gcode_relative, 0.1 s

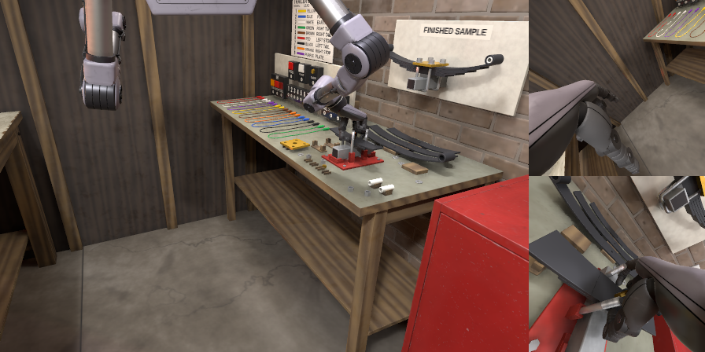R 111 -528 936, -26 -7 -96, 3 -100 6, 29, tips 17 17 108, 24 78 110, 5 45 63, -12 43 55, -28 41 51. L 439 298 1143, 0 0 -100, -100 0 0, 71, tips 15 12 123, 26 -104 125, 5 -44 78, -11 -40 75, -26 -36 73. Base. Camera -990 86 1353, 88 -22 -41, -25 -97 -1

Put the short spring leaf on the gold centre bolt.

T1 G91 G1 X0.0 Y0.0 Z0.0 A0.0 B0.0 C0.0 S29.0
T2 M100 (ring) 0.1 -0.2 -1.0
